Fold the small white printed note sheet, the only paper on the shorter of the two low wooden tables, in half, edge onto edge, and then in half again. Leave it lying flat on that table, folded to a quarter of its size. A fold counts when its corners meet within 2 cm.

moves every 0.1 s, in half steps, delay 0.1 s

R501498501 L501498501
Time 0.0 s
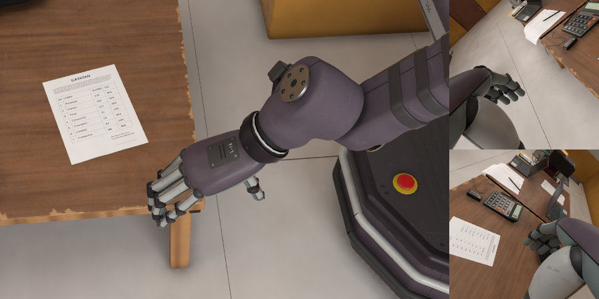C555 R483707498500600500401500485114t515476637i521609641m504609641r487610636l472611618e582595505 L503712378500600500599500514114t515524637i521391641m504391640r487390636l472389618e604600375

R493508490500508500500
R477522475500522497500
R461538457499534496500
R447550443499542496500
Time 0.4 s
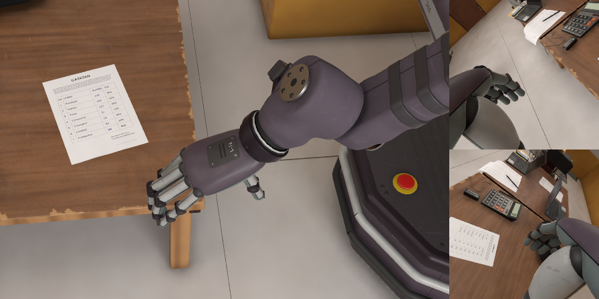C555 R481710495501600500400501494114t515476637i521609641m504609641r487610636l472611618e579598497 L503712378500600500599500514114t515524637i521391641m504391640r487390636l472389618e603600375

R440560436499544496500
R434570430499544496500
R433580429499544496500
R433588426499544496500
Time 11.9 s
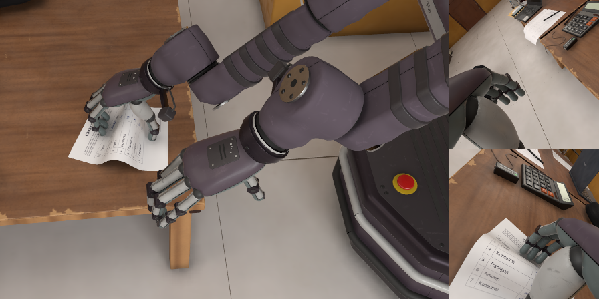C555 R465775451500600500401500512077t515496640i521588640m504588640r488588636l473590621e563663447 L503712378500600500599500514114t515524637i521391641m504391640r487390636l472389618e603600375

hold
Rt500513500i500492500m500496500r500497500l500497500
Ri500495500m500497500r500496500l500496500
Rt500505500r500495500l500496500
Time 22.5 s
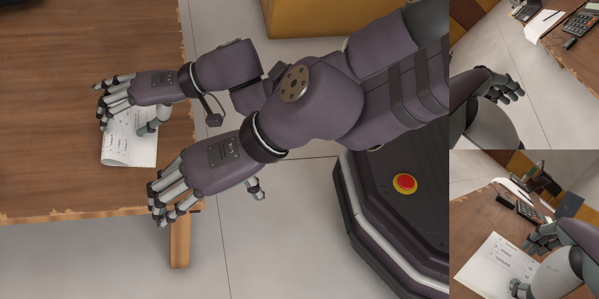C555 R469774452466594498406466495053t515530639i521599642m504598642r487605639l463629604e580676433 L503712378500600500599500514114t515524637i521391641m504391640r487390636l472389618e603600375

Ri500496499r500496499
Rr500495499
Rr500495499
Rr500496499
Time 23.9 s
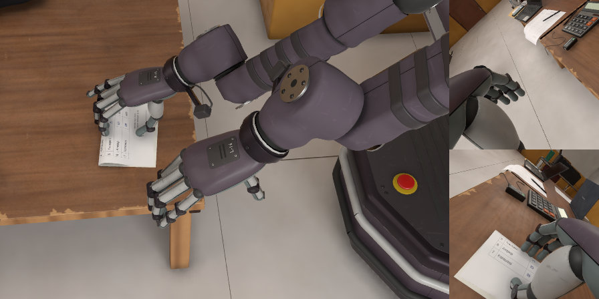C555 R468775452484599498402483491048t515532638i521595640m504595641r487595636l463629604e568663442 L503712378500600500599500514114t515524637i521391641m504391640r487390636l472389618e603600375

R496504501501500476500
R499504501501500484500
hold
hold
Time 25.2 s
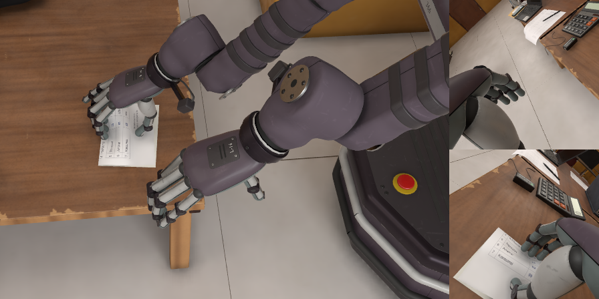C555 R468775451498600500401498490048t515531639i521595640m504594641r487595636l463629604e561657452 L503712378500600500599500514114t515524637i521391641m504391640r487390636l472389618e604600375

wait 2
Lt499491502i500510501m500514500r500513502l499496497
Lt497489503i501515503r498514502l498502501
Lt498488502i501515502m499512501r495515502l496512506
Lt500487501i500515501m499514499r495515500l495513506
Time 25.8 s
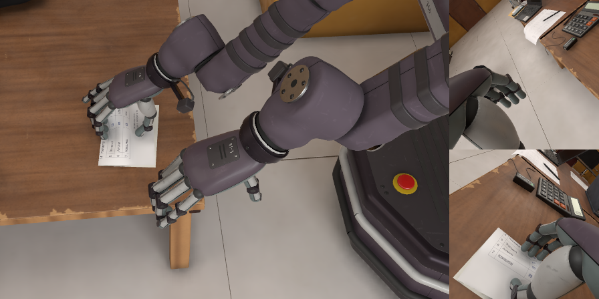C555 R468775452498600500401498490049t515531639i521595640m504594641r487595636l463629604e560657452 L503712378500600500599500514102t514517639i521399642m504402641r487400638l471390618e603600375

Lt501488500i499512500m500514498r498514500l495513505
Lt502486499i499510499m501514498r501514499l496513504
Lt501489499i500507499m501513497r502513498l496514503
Li500505498m500513496r502513498l497514503
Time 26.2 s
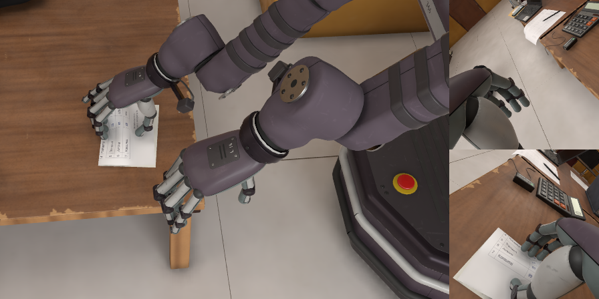C555 R468775452498600500401498490049t515531639i521595640m504594641r487595636l463629604e560657452 L503712378500600500599500514070t514502640i521416643m504418639r483418638l465407626e603600375

Li500504498m500513496r502513497l498514502
Lm500512495r502513496l499514501
Li500501500m501512495r502513496l501513501
Lm500512494r502512495l503513500
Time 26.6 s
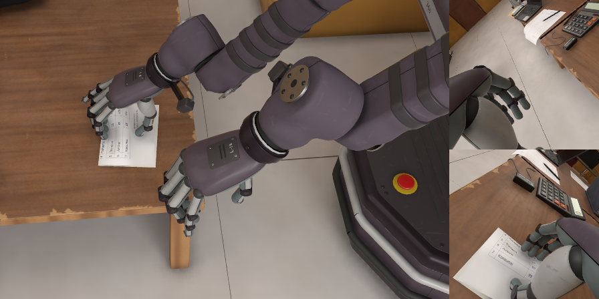C555 R468775452498600500401498490049t515531639i521595640m504594641r487595636l463629604e560657452 L503712378500600500599500514051t515494639i521422640m504434634r486434634l462425629e603600375

Lm500511494r502512494l504512499
Lm500511493r502511494l504512499
Lm501510493r501511493l504512498
Lm501510492r501510493l504512497
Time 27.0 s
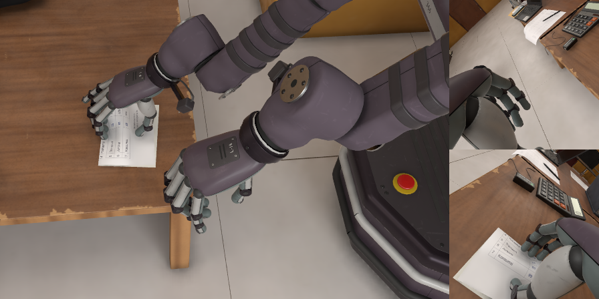C555 R468775452498600500401498490049t515531639i521595640m504594641r487595636l463629604e560657452 L503712378500600500599500514044t515494639i521422641m504449626r488450627l466441628e603600375

Lm500509492r501510493l504512497
L501496501m500509492r502509492l504512496
Lm499508491r502509492l504511495
Lm500507491r502508491l503511495
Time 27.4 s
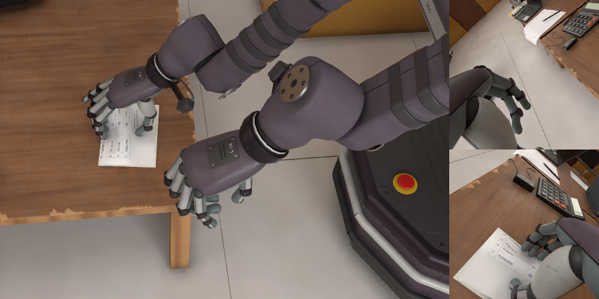C555 R468775452498600500401498490049t515531639i521595640m504594641r487595636l463629604e560657452 L503712378500600500599500514038t515494639i522422641m505461616r490463618l471457625e603600375

Lm501507491r501508491l503508495
Lm501506491r501507491l502507496
Lm501506490r501507491
Lm500505490r501506490l501503497
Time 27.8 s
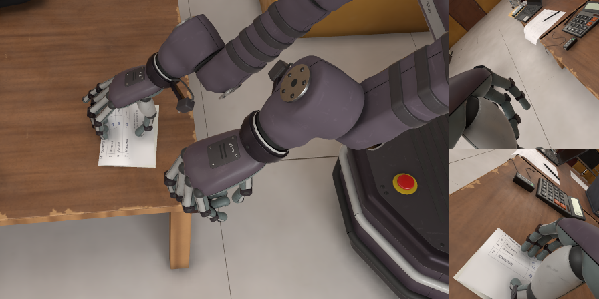C555 R468775452498600500401498490049t515531639i521595640m504594641r487595636l463629604e560657452 L503711378500600500599500514033t515494639i521422641m506470604r492473606l475469618e604599375

R504502501 L492502511504500501500m500504490r501506490
R504490501 L478508526510500501500m500504490r500505490l501502498
R501470501 L462516544518500501500m500502492r500504490l501502497
R496446501 L450520560521502501500m500500493r500503491l501502497
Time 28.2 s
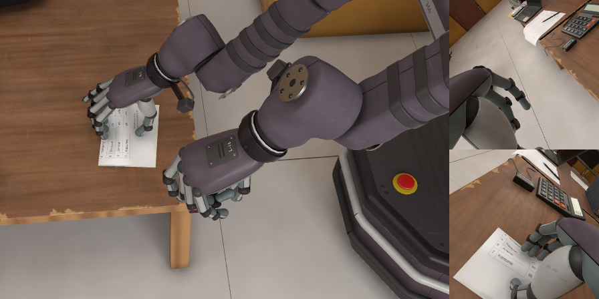C555 R468775452498600500401498490049t515531639i521595640m504594641r487595636l463629604e560656452 L502712379500600502599500514030t515494639i521422641m506476591r493481594l476472615e603600375

R486424500 L441526571524502501500m500499495r500501493l501502497
R477416500 L436530577525502503500m500498496r500499495l501502497
R475426506493502499500 L430536583525500503500m500499497r500498496l501502497
R478444514483504497500 L430540586525500503500m500499498r500498496l501502497
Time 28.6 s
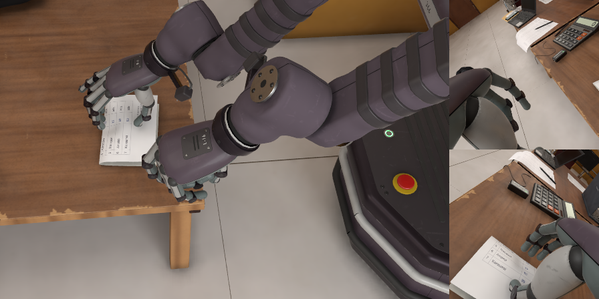C555 R466766452498600500401498490051t515529639i521595640m504595641r487595636l463629604e561649454 L494716389500599514599498513030t515494639i521422641m506476583r493483583l477475612e595605375

R486466517482504496500 L447530566r500498496l500502497
R493482513 L469518540r500498496l500502497
Lr500498496l500502497
Lr500498496l501501497
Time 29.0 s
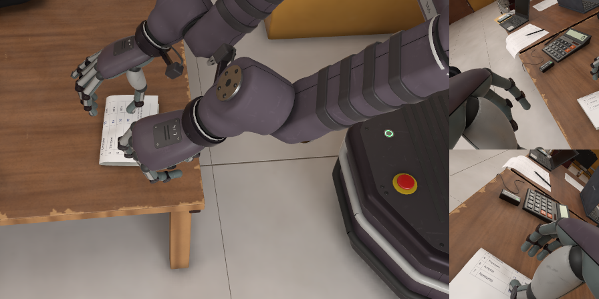C555 R463759453500600492400499492051t515529639i521595640m504595641r487595636l463629604e557642462 L485721400499597524599497513031t515494639i521422641m506475582r493480578l478478607e586613373

L499498501501500501500r500498496l501501497
Lr499498497l501501497
Lr499498497l500501496
hold
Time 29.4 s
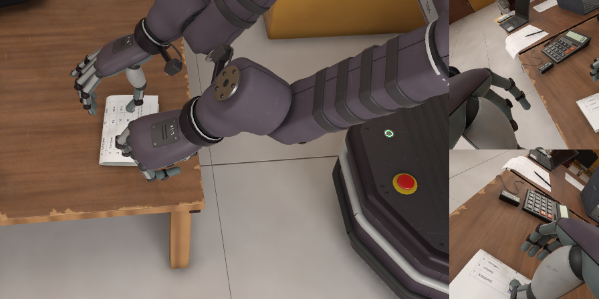C555 R463759453500600491400499492051t515529639i521595640m504595641r487595636l463629604e557641464 L484721401499597525599498513031t515494639i521422641m506475582r492478573l479479604e586614372

Ll500501496
L500500503l501501496
R499494501496502501500 L496504507501500501500l501501496
R496492507492504500500 L486512520504500501500l501501496
R493492524482506499500 L466528543511500500500l500501496
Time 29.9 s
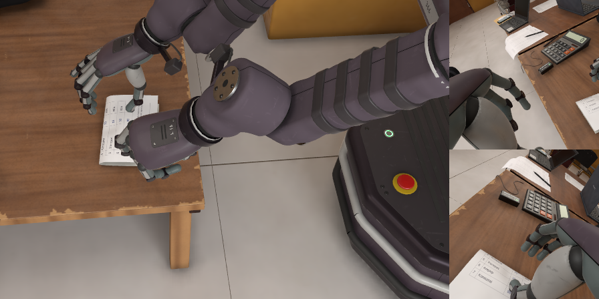C555 R463759453500600491400499492051t515529639i521595640m504595641r487595636l463629604e557641464 L484722402498597526599498513031t515494639i521422641m506475582r492476571l480481596e586615372

R493494541472508497500 L448544567518500501500l500501496
R492498554465510496500 L439558583523500503500l500501496
R492498559460510495500 L434566587524500501500l501500496
R492500559459510493500 L437572587525500503500l500500496
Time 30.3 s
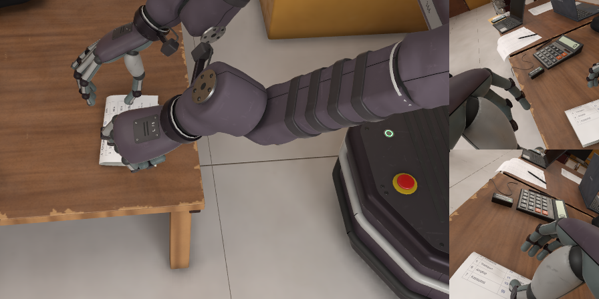C555 R462758458500597477400500497051t515529639i521595640m504595641r487595636l463629604e552639475 L476729412499594534599497513031t515494639i521422641m506475582r492476571l480482591e579623371

R492502559459510493500 L440576584525500503500l500500496
R493502555459510496500 L447582580525500503500l500500496
R493500547462510496500 L451584570524500504500l500500496
R496498533 L461586563l500500496
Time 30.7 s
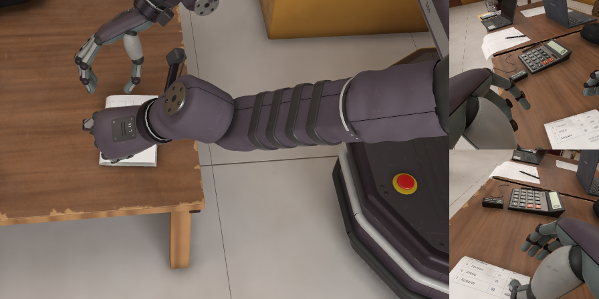C555 R461759466502590457400503502051t515529639i521595640m504595641r487595636l463629604e546639500 L467740425498589546599496512031t515494639i521422641m506475582r492476571l480482586e570641370

R497496517484504499500 L468586553l500499496e468614513
L478582543l500499496e476598516
L486572531l500499497e482582516
L495550520l500499496e492560506
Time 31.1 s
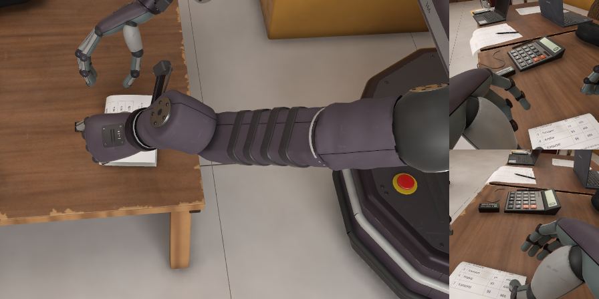C555 R461758468501586449400504504051t515529639i521595640m504595641r487595636l463629604e545641513 L462753434498586551599496511031t515494639i521422641m506475582r492476571l480481581e564659371

Ll500499496e497538500
Ll500499496
Ll500499496
Ll500499496
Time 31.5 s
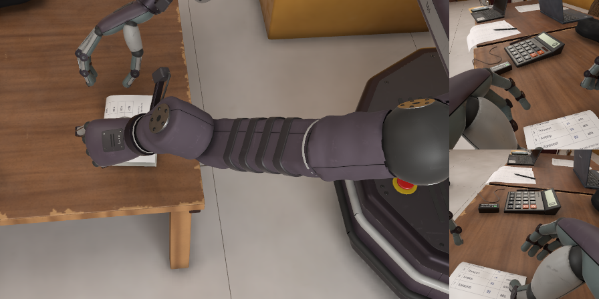C555 R461758468501586449400504504051t515529639i521595640m504595641r487595636l463629604e545642513 L462758435497586551599496511031t515494639i521422641m506475582r492476571l480480576e563666372

Ll500499497
Ll500499497
L501498501l500498497
Ll499498497
R501498499 Ll499498497
Ll499498497
Ll500498497
Ll500498497
Ll500498497
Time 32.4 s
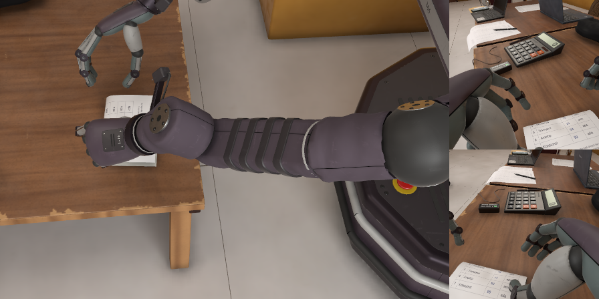C555 R461758468501586449400504504051t515529639i521595640m504595641r487595636l463629604e545642513 L462758435497586551599496512031t515494639i521422641m506475582r492476571l479475566e563666371

hold
Rt500490501i500497500m500497500r500497500l501499502
Rt500481501i500486500m500488500r500487500l505497503
Rt500481500m499492502r497489501l508491507
Rt500486499i500488500m499486498r496486499l505490508
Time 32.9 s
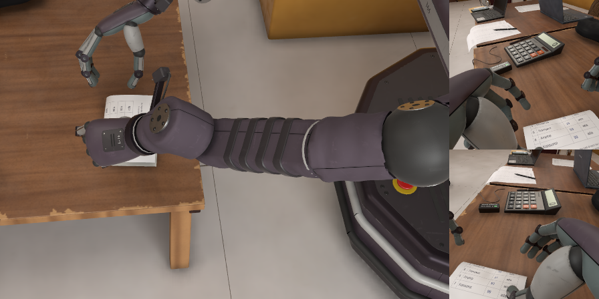C555 R461758468501586449400504504056t515516641i521586641m504588641r487588636l466627607e545642513 L462758435497586551599496511031t515494639i521422641m506475582r492476571l479473564e563666372

Rt500493499m500486497r498486498l500489507
Ri500497500m501486497r501487498l494488507
Rm501487496r502487497l494488507
Rm501487495r502488496l495487506
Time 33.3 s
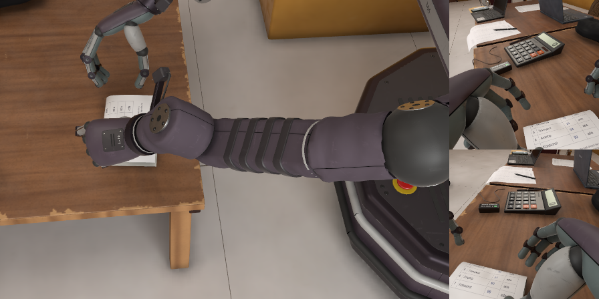C555 R461758468501586449400504504054t515506639i521578641m504572639r485571635l465612616e545642513 L462758435497586551599496511031t515494639i521422641m506475582r492476571l479473564e563666372

Rm500488495r502488496l495487505
Rm500488494r502488495l496487504
Rm500489494r502489494l497486503
Rm501489493r501489494l497486503
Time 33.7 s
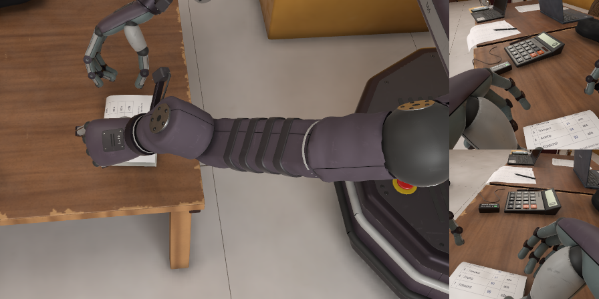C555 R461758468501586449400504504046t515506639i521578641m504556631r488555629l459596623e545642513 L462758435497586551599496511031t515494639i521422641m506475582r492476571l479473564e563666372

Rm501490493r501489493l500487502
Rm500490492r501490493l502487501
Rm500491492r502490493l504488501
Rm500491491r502491492l504488500
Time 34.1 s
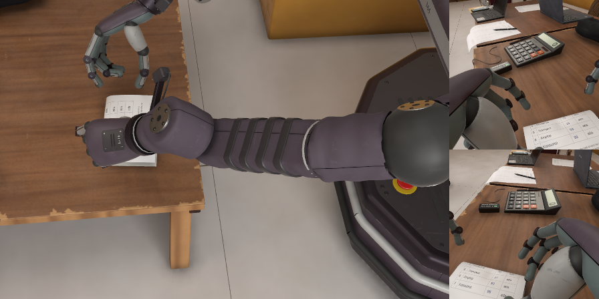C555 R461758468501586449400504504039t515506639i521578641m505542622r489542620l459578625e545642513 L462758435497586551599496512031t515494639i521422641m506475582r492476571l479473564e563666372

R501502501m501492491r501491492l504488499 L501502501
R503506503m500492491r501492491l504488499 L501504501
R504508501m500493491r501493491l504488498 L501508501
R504510501m500493490r501493491l504489498 L504510501
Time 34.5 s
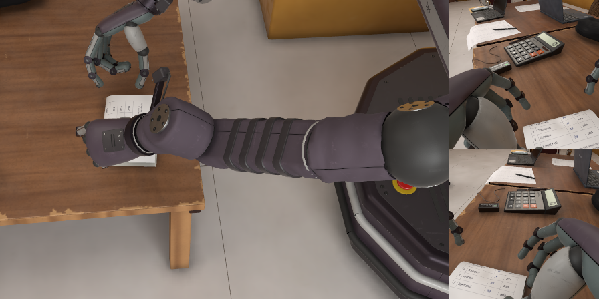C555 R461759468501586449400504504034t515506639i521578641m505532610r491531609l464563625e545642513 L462759436497586551599496511031t515494639i521422641m506475582r492476571l479473564e563667372

R506510500m500494490r501494491l504489497 L504510501
R506510500m500495490r501494490l503489496 L506512500
R504510501m500495490r501495490l503489496 L506510500
R504510501m501496490r501495490l503490495 L506512500
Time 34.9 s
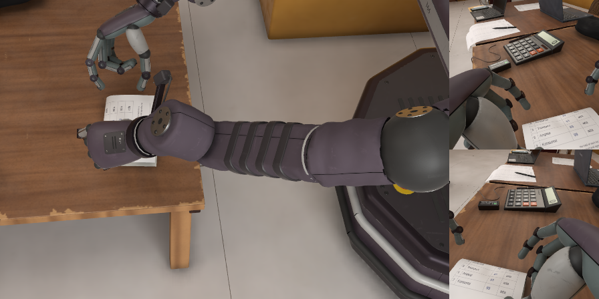C555 R461761468501586449400504504030t515506639i521578641m505524597r492523597l469548621e545643513 L462761436497586551599496511031t515494639i521422641m506475582r492476571l479473564e563669371

R504510501m501498492r500496490l504490495 L506510500
R504510499m500500494r500497491l504490494 L504510501
R504510499m500502496r500499493l503491494 L503510500
R504510499m500502496r500500495l503491493 L504510501
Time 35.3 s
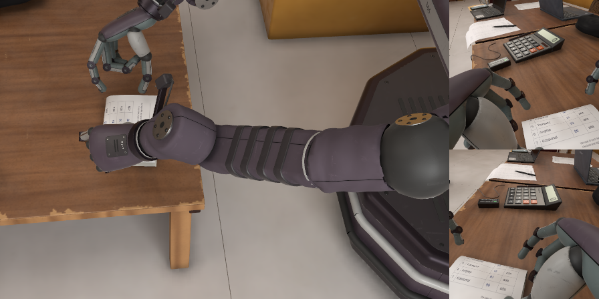C555 R462763469501586449400504504029t515506639i521578641m506522587r493518585l474535614e544644513 L463763436497586551599496511031t515494639i521422641m506475582r492476571l479473564e563671370

R506510500m500502496r500501496l503492493 L506510500
R506510500m500502496r500502496l504492493 L506510500
R504512501r500502496l503492492 L504510499
R504512501r500502496l503493492 L504510499
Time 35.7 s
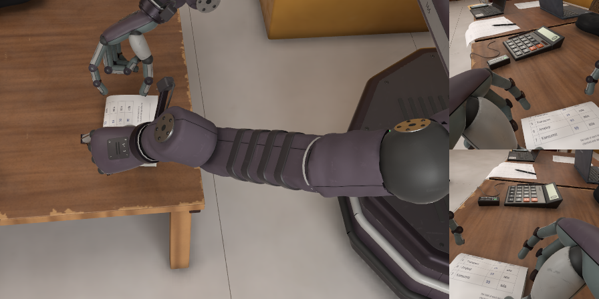C555 R463765468501586449400504504030t515506639i521578641m506525582r493519579l478525605e544645513 L463765436497586551599496512031t515494639i521422641m506475582r492476571l479473564e564673370

R503510500r500502496l501496494 L504510499
R504510499r500502497l501498495 L504512501
R504510499r500502497l500499496 L504512501
R506510500r499502497l500499496 L504510501
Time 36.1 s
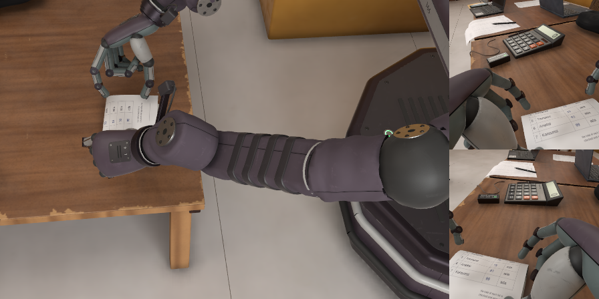C555 R463767468501586449400504504030t515506639i521578641m506525582r493522574l480519597e543646512 L464767436497586551599496511031t515494639i521422641m506475582r492476571l479473564e564675369

Rr499502497l500499496 L504506501
Rl500499496
Rl501500496 L503502500
Rl500500496
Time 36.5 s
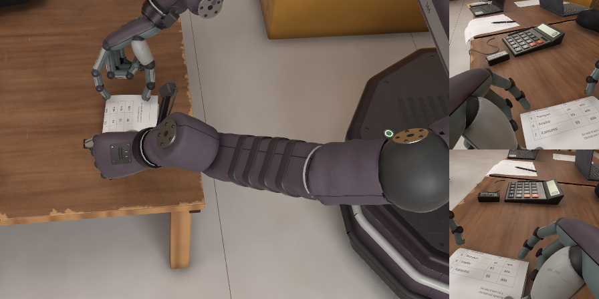C555 R463768468501586449400504504030t515506639i521578641m506525582r492524571l480518592e543647512 L464768436497586551599496512031t515494639i521422641m506475582r492476571l479473564e564677369

Rl500500496
Rl500500496
R500500500l500500496
R501506499l500500496 L503504500
R503516500l500500496 L503514500
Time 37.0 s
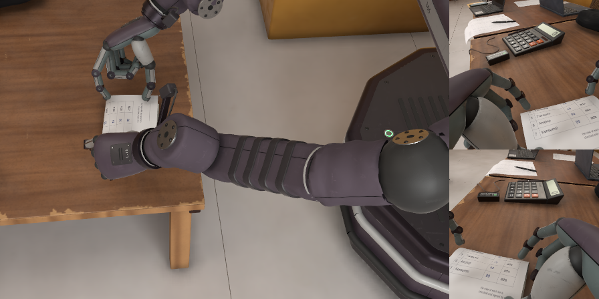C555 R463768469501586449400504504030t515506639i521578641m506525582r492524571l480518585e543647512 L464768436497586551599496512031t515494639i521422641m506475582r492476571l479473564e564677369

R503522500l500501496 L504522501
R504526501l500501497 L504526501
R503526500l500501497 L503526500
R503524500l500501496 L503524500
